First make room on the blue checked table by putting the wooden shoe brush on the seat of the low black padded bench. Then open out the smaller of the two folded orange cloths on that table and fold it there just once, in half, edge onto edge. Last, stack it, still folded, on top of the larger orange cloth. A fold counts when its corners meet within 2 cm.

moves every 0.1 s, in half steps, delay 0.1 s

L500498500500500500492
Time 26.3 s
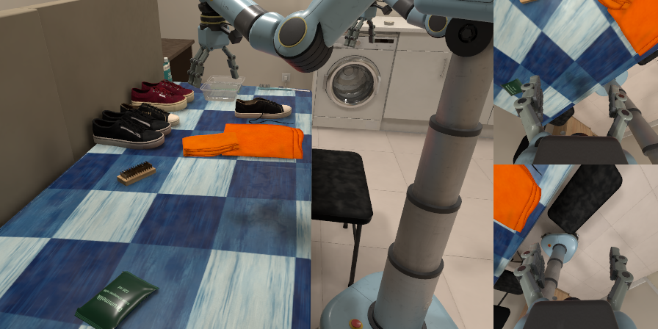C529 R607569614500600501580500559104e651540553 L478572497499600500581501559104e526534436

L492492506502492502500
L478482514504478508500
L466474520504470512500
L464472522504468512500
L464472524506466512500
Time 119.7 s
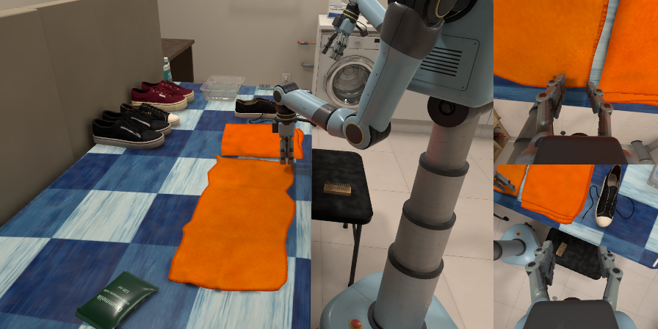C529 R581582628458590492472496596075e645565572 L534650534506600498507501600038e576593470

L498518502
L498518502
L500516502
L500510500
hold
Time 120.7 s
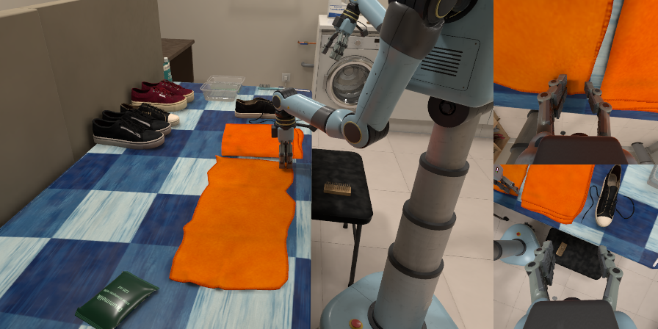C529 R581582628458590492472496596075e645565572 L533655535505600498507502600029e575592471

L502510498500500498490
L502508500500500498490
L502508498500500498490
L502508498500500498494
L502508498500500500495
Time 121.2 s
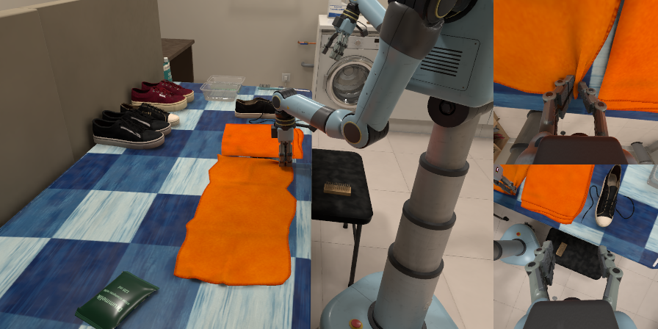C529 R581582628458590492472496596075e645565572 L533655535505600498507501600008e575592471

hold
hold
hold
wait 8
L492486489502500500500
L479462479503500504500
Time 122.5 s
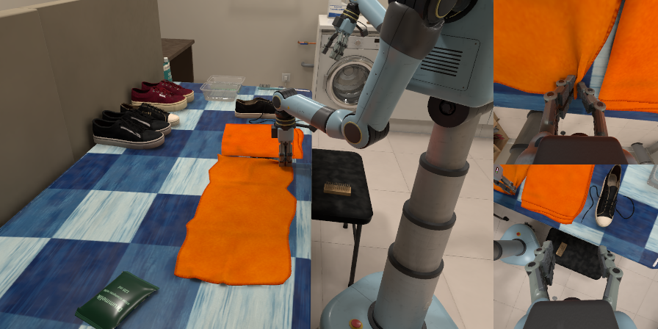C529 R581582628458590492472496596075e645565572 L533655535505600498507502600004e575592471

L467438466505502507490
L460428459505502507500
L455426452507500503500
L452430450506500501500
L452430448508502501500
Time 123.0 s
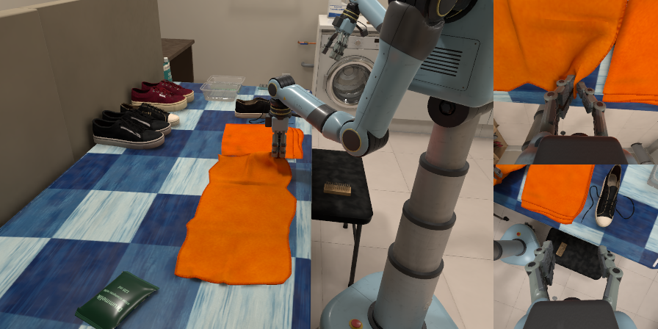C529 R581582628458590492472496596075e645565572 L525640526500600503507497600003e571595461

L454430446508502501500
L454432444508502499500
L453434442508502499500
L457436438506502499500
L460440431502502500500
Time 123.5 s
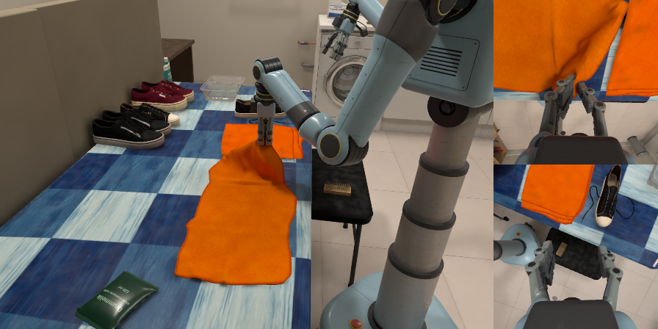C529 R581582628458590492472496596075e645565572 L514624514500599510508490599003e553592443

L463446425496502499500
L464450418490502499500
L467454414488502500500
L471458411488502498500
L473466409486502498500
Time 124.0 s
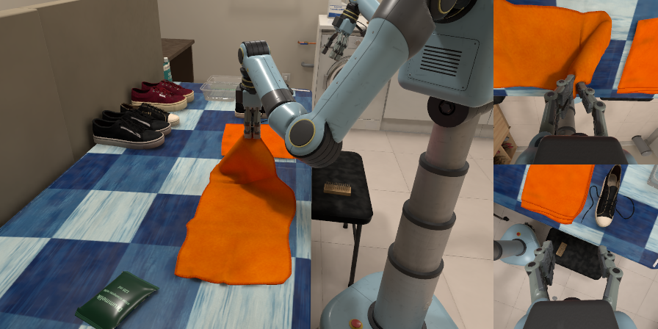C529 R581582628458590492472496596075e645565572 L504610495499600508510492599003e531577419

L476476406484502498500
L486500403479502497500
L494520404475502496500
L498530403471502496500
L500530401469502496500
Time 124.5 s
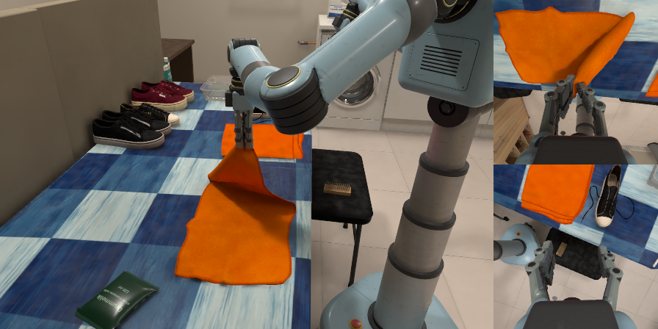C529 R581582628458590492472496596075e645565572 L498606468501600491512509599003e518548397

L504528400469502496500
L506528404471504496500
L512542415481502495500
L518560427491500491500
L523566432497500490500
